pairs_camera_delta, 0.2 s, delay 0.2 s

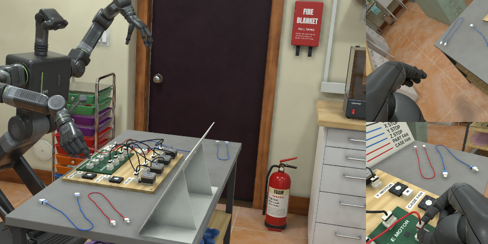R -343 116 1757, 57 80 21, 2 24 -97, 1, tips 13 35 124, 16 58 126, 7 45 66, -10 41 59, -21 41 53. L -226 -387 2402, -5 97 25, -88 -16 45, 96, tips 15 12 123, 21 -106 124, 4 -106 125, -13 -107 122, -28 -104 102. Base. Camera 1498, 5 -97 -25

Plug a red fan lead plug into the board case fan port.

R: position x=+0 y=+0 z=+1 grip=-1 thumb thumb_x=+2 thumb_y=+6 thumb_z=-1 index index_x=+0 index_y=-5 index_z=-1 middle middle_x=+0 middle_y=+0 middle_z=+0 ring ring_x=+0 ring_y=+0 ring_z=+0 little little_x=+0 little_y=+0 little_z=+0 | L: position x=+0 y=+0 z=+0 rotation rx=-0.1 ry=+0.0 rz=+0.0 | base forward=+0 left=+0 turn_left=+0.0
